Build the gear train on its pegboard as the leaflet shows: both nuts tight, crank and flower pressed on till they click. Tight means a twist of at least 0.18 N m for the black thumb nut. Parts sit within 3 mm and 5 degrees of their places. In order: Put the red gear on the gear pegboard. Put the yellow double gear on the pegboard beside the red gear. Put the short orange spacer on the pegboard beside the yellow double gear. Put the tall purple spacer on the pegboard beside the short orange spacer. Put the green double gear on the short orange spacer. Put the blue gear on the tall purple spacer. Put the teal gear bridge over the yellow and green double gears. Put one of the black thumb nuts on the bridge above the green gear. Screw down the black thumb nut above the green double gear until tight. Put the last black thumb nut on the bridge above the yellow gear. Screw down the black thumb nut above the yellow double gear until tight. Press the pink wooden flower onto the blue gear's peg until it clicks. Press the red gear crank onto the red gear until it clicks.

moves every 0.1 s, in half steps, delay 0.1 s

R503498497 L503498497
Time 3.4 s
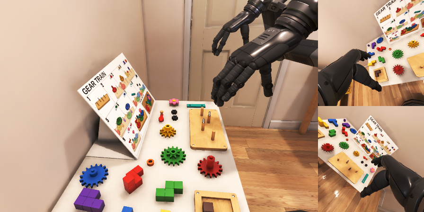C530 R565545428500600499400500490096t515488623i521606624m504606625r487607622l472604602e634552463 L542545340500600500600500509096t515512623i521394624m504394625r487393622l472396602e578536274

B501497499
B505490496
B511481493
R497500505 B517471489
B521462486
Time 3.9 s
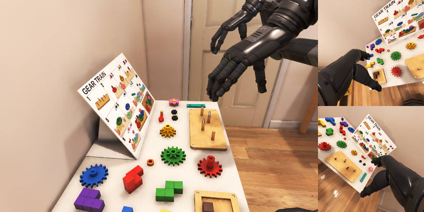C530 R564545434500600500400499492096t515488623i521606624m504606625r487607622l472604602e633552467 L540545346500600500600500508096t515512623i521394624m504394625r487393622l472396602e575535279

B524455484
B527450482
B529446480
B531443478
B531442479
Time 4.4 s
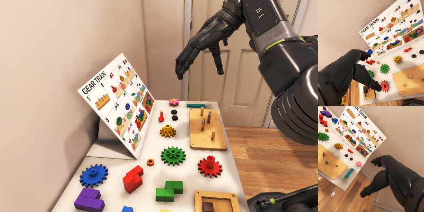C530 R554545467500600499400500499096t515488623i521606624m504606625r487607622l472604602e627552492 L524545381500600500600500501096t515512623i521394624m504394625r487393622l472396602e557535308

B531443479
B529446480
B527451481
B523457484
B520464487
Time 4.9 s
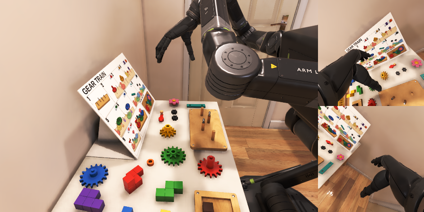C530 R547545503500600499400500506096t515488623i521606624m504606625r487607622l472604602e621552523 L511545419500600500600500494096t515512623i521394624m504394625r487393622l472396602e537536345

B515472490
B510482493
B505492497
hold
hold
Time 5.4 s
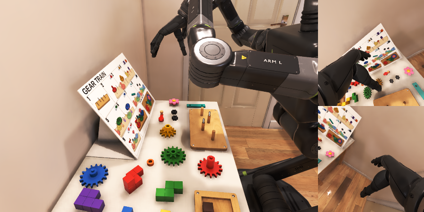C530 R545545516500600499400500509096t515488623i521606624m504606625r487607622l472604602e620551537 L506545433500600500600500491096t515512623i521394624m504394625r487393622l472396602e529536361

hold
hold
hold
hold
hold
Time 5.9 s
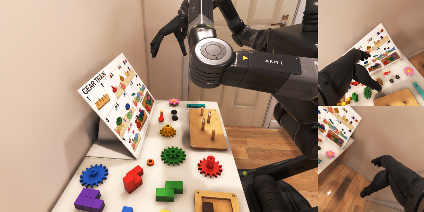C530 R545545516500600499400500509096t515488623i521606624m504606625r487607622l472604602e619552537 L506545433500600500600500491096t515512623i521394624m504394625r487393622l472396602e529536362

R502496496
hold
Ri501500500m501500500r500484501l500495502
Ri502500500r500456492l502471507
Rm502500500r502438465l506442491
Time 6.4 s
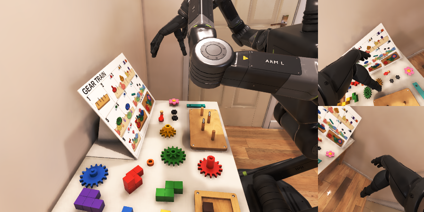C530 R545545516500600499400500509096t515488623i522605624m504606625r487598623l472601604e619551537 L506545433500600500600500491096t515512623i521394624m504394625r487393622l472396602e529536361

Ri502500500r503451448l507441464
Rr503477457l505466455
Rr501496479l501493467
Rl500501486 L502498499
Rr500501496l501500495
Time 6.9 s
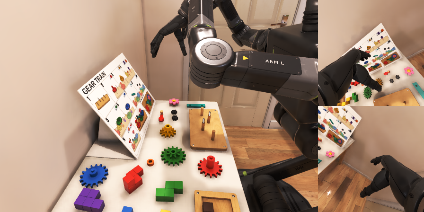C530 R545545516500600499400500509096t515488623i524605624m506606625r490539570l478539563e619552537 L506545433500600500600500491096t515512623i521394624m504394625r487393622l472396602e529536361

R497508490500496500500l500499497
R487540464503482497500r500500498
R477584426506462498500r500500499l500500499
R479616391504448499500e495558491
R492622373500442500500e502562490
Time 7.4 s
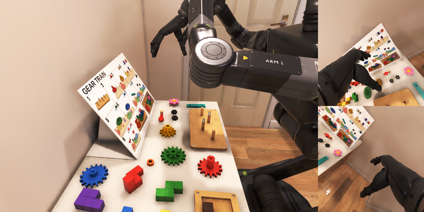C530 R541558505501600502401501490096t515488623i524605624m506606625r490540567l479539559e618556536 L506545433500600500600500491096t515512623i521394624m504394625r487393622l472396602e529536362

R510600382496448501500e504556489
R516566412494464502500e505546491
R510526458494484502500e505526493
R504506486
hold
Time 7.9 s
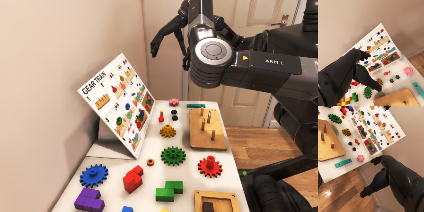C530 R542577483500600500409500458096t515488623i524605624m506606625r490540566l479539559e619566534 L506545433500600500600500491096t515512623i521394624m504394625r487393622l472396602e529535362

hold
hold
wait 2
R502494496
hold
hold
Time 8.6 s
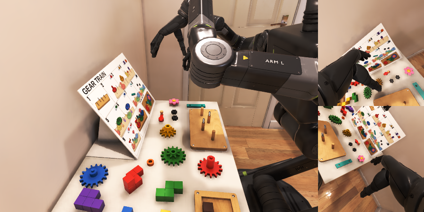C530 R542577483500600499409500459096t515488623i524605624m506606625r490540566l479539559e619566534 L506545433500600500600500491096t515512623i521394624m504394625r487393622l472396602e529535362

hold
R499502467501498502500t500501500i500498501m500499500 L495504471500498500500e495492471
R497506438500496500500t500508502i500493502m500496500r500500499l500500499e489430514 L486512447e491484441
R498504434500496500500t500502501i500496501m500498500l500500501e468466505 L484512441500498500500e493484434
R499502444t500507502m500498501l500500501e446534490 L487508452500498500500e497484448
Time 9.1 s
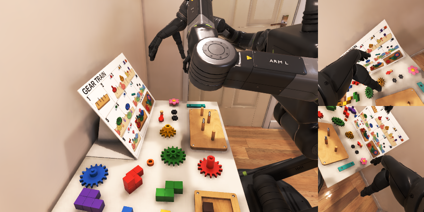C530 R542578476501600500410500457096t515492624i524601626m506604625r490540566l479539559e618558536 L504547426500600500600500492096t515512623i521394624m504394625r487393622l472396602e528534355

R497504448498496501500t500501500m500498500l500500501e432556483 L489510460500496500500e502486455
R497504451t500501500e437540482 L489510460e505486455
R499506442500496500500t500501500i500497500m500497500 L487510452500498500500e505482442
R499510416500494500500i500499500m500499500 L479516429500496500500e510478420
R495512399500494500500t500512502i499494501m500494500r500500499l500500498 L471524410500494500500e516480405
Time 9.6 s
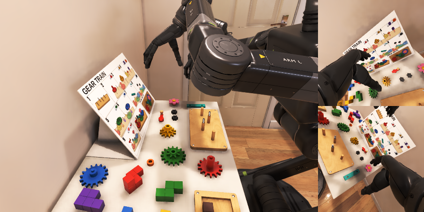C530 R541580461500600499411500454091t515494625i524599626m506601626r490540566l479539560e601569532 L500551414500600499600500495096t515512623i521394624m504394625r487393622l472396602e528530340

R494508425502496499500t500503500i500498500m500497500r500500501l500500499 L466526401502494499500e517500407
R498502468t500502500i500496500m500496500r500500501 L472522417502496499500
Rt500500499i501500500m500497500r500500501 L489510458500498500500
Rt501519501i499491501m500488500r500501498l501500499 L501500492
Rt500500499i500499500m500499500r499500500l500500501
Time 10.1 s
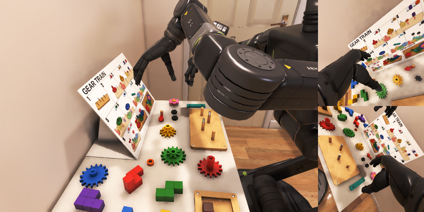C530 R540582448501600500412501452080t515500625i524596626m506595625r490540566l478539559e583576522 L493556396500600500600500498096t515512623i521394624m504394625r487393622l472396602e532530320

Rt500510500i499494500m500494499r500500499l500500499
Rt499489499i500504499m500505500r500500501l500500501
Rt500493499
L502496496
hold
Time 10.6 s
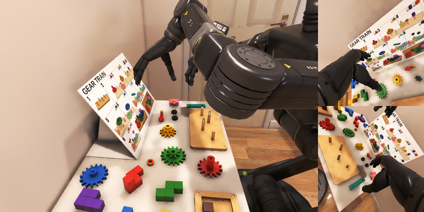C530 R540582448501600500412501452077t515501625i523594626m506594626r490540566l479539559e583576523 L493556396500600500600500499096t515512623i521394624m504394625r487393622l472396602e532530320

L503496497
hold
hold
R499504470t500502500i500499500m500499500
R495510440500498500500t500508500i500494500m500493500
R495514411t500513500i500489500m500489500e419514437
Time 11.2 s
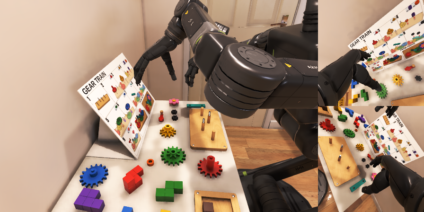C530 R540583445501600499412501452078t515500624i523594626m506594626r490540566l479539559e581577521 L494556396500600500600500499096t515512623i521394624m504394625r487393622l472396602e532530320

R496516396501498502500t500512500i500489500m500488500e411504425
R496518387500498503500t500511500i500489500m500488500e412494419
R496520387t500511500i500489500m500488500e418490414
R498520389498498501500t500502500i500499500m500498499e429496408
R497518392t501516498i500492499m500492498r500500498l500500498e438486411
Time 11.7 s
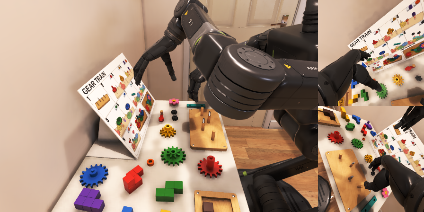C530 R538588417500600500413500450043t515518624i523577626m506575626r490540566l479539559e558577501 L493556396500600500600500499096t515512623i521394624m504394625r487393622l472396602e532530320

R496518393500498500500t500501500i500496500m500497500r500499500l501500500e450486409
R493518390t500501500i500498500m500499500e458496400
R496518387498496501500t501513497i500491499m500492499r500500499l500500499e463490404
R499518390t500499500i500499500m501500500r500501500l500500501e468480410
R497518394e477484408
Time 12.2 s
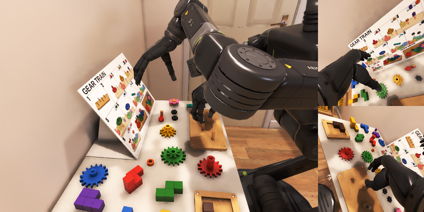C530 R536594387500600500415500448026t516528623i523570625m506569624r490540565l479539558e544574474 L493556395500600500600500499096t515512623i521394624m504394625r487393622l472396602e532530320

R494520394498498501500m500504501r500500501
R494520394e491486409
R498516402498498501500e488458422
R500510423e489448442
R500506449e493458462
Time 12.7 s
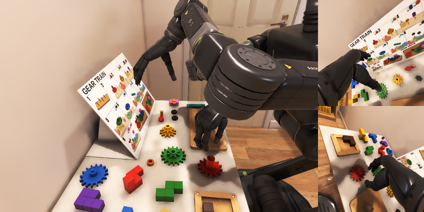C530 R535599359499600501415500447035t515522624i523572626m506572625r490540566l479539560e540568450 L493556395500600500600500499096t515512623i521394624m504394625r487393622l472396602e532530320

R498502476e497478484
hold
hold
hold
hold
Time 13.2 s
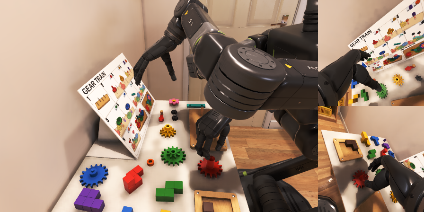C530 R534600354499600500415499447035t515522624i523572626m506572625r490540566l479539560e539562444 L493556395500600500600500499096t515512623i521394624m504394625r487393622l472396602e532530320

hold
hold
R503498503
R504498505
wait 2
R501498502
hold
R501510502
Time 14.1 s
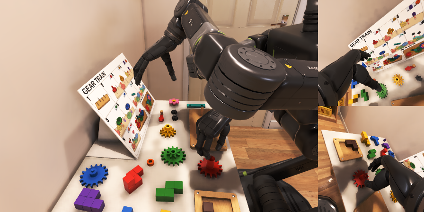C530 R534600355500600500415499447035t515522624i523572626m506572625r490540566l479539560e539562445 L493556395500600500600500499096t515512623i521394624m504394625r487393622l472396602e532530320

R503530503
R503544503
R501544504
R501534504t500505500i500494500m500494500
R501518504t500511500i500489500m500489500
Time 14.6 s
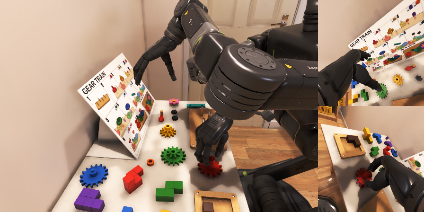C530 R534609355500600500415500447035t515522624i523572626m506572625r490540566l479539560e540567446 L493556395500600500600500499096t515512623i521394624m504394625r487393622l472396602e532530320

Rt500506499i500497499m500497499l500500499
Rt499500500i500498500m500499500l500500499
Rt500498500i500499500m500497500
Rt501508499i500493499m500494499r500500499
Rt502519495i499489497m500490497r500500497l500501498
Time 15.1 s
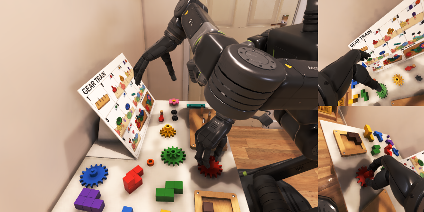C530 R534611355500600500415500447023t515527624i523565626m506566625r490540566l479539559e541568446 L493556395500600500600500499096t515512623i521394624m504394625r487393622l472396602e532530320

Rt500499500i500499500m500498500r499500500l500500501
Rt500506498i499495498m500497499l501500500
R501482502t501515495i498490497m500494497r500501498l500500498
R504454502t502517495m500494497r500500497l501500497
R509428518500506500500e487456506
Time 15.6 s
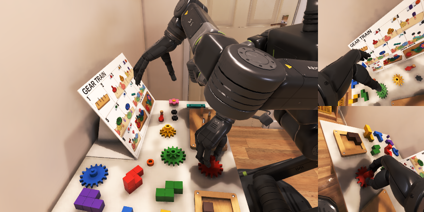C530 R534610355500600500415500447016t515530623i524562625m506560624r490540565l479539558e540568446 L493556395500600500600500499096t515512623i521394624m504394625r487393622l472396602e532530320

R516414546500516500500r500500497l501501498e480422524
R523424574500526500500t502516495i499490497l501501498e481400541
R531446593500532500500t502519494i498488496m499493497r500500497l500500498e487400551
R534472603500536500500t503521493i498487496m499492497r500501497l500500498e496438555
R533488604502536499500t503522492i498486495l500500498e500458557
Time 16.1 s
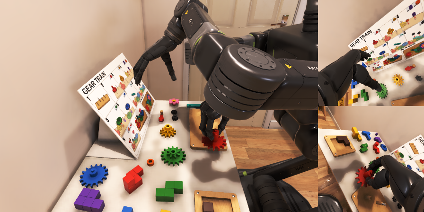C530 R539592369499600499408499462014t515531623i524563625m506559624r490540560l479540554e537548453 L493556395500600500600500499096t515512623i521394624m504394625r487393622l472396602e532530320

R528504585502528499500r500501497l500501498e502468544
R517526550502518499500r500501498e502492524
R508528522502510499500
R503516507t503519493i496485495r500501499l500501499
hold
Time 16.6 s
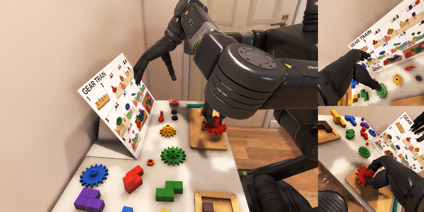C530 R545595387499600499402499482013t515533623i525563625m505558624r490542557l478541552e537543462 L493556395500600500600500499096t515512623i521394624m504394625r487393622l472396602e532530320

Rt503517494i497486495m500495498r499501499
Rm501496498
Rt501510497i498489496m501499500
hold
Rt501510497m500499500
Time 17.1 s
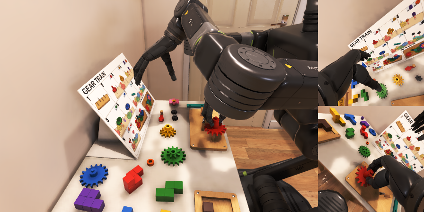C530 R545596387499600500402499483013t515532623i525563625m506558624r490543556l478542551e537543462 L493556395500600500600500499096t515512623i521394624m504394625r487393622l472396602e532530320

R501502502498500504500t502511497i498490497
R501506502t502513496i498489497m500498499
R501510502t502514496
R501510502498500501500i498488496m500497499
R501510502
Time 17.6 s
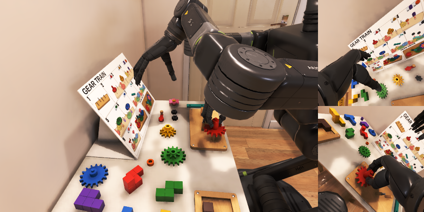C530 R544597387498600499402498483014t515532623i524563626m506558624r490543556l478542551e537544462 L493556395500600500600500499096t515512623i521394624m504394625r487393622l472396602e532530320

R501498502500500500500t503518494i497487495m500496499
Rm500497499
hold
hold
R503496500
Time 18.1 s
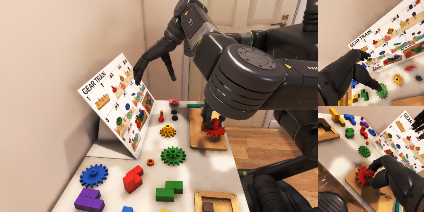C530 R544597387498600499402497483014t515532623i523563625m506558624r490543556l478542551e537545463 L493556395500600500600500499096t515512623i521394624m504394625r487393622l472396602e532530320

hold
hold
R502494499
hold
hold
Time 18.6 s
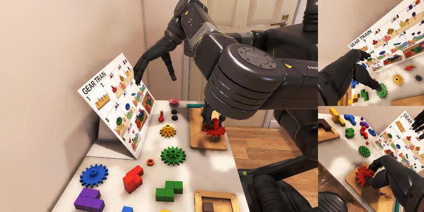C530 R544597387497600498402497483014t515532623i523563625m506558624r490543556l478542551e537545462 L493556395500600500600500499096t515512623i521394624m504394625r487393622l472396602e532530320

hold
R500502500
R500506500
R503510500t502517495
R503510500
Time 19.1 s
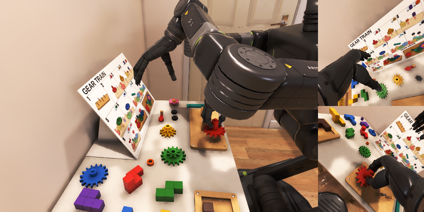C530 R544598387497600499402497483014t515532623i523563625m506558624r490543556l478542551e537545462 L493556395500600500600500499096t515512623i521394624m504394625r487393622l472396602e532530320

R501510502t502515495i499487496m500498499
R501510502t502513496i499489497m500499500
R503510500t502512496
R502508499t502511497m500499500
R502508499
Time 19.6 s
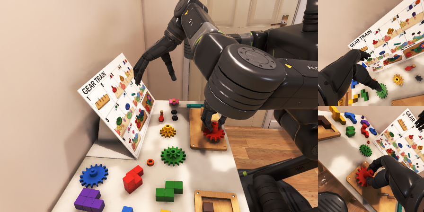C530 R544601387497600499402497483014t515532624i524563626m506559625r490543556l478542551e537547462 L493556395500600500600500499096t515512623i521394624m504394625r487393622l472396602e532530320

R502510499
R502510499
R502510499t503513496i498489496m500498499
R503510500t504514496
R503510500t504515495i498489496
